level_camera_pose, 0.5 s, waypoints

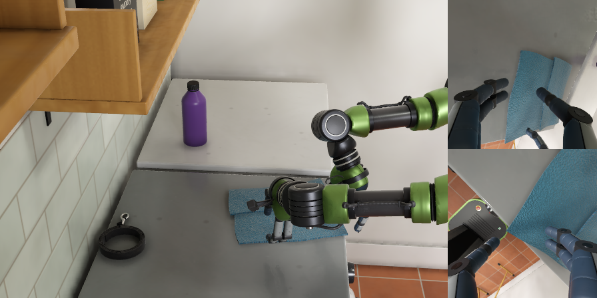R 269 934 1331, -8 99 7, -76 -10 64, 74, tips 0 -46 145, 12 45 147, -12 45 147. L 98 900 1263, -19 87 46, -20 -49 85, 45, tips 0 32 146, 12 -30 147, -12 -30 146. Camera 970, -1 49 87, 100 1 0
R567733583492599507424490564074t500500500i500500500m500500500 L524725566481587546480451585045t500500500i500500500m500500500

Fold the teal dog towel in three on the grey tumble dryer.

R568740581484598514425478562069t500503500i500497500m500497500
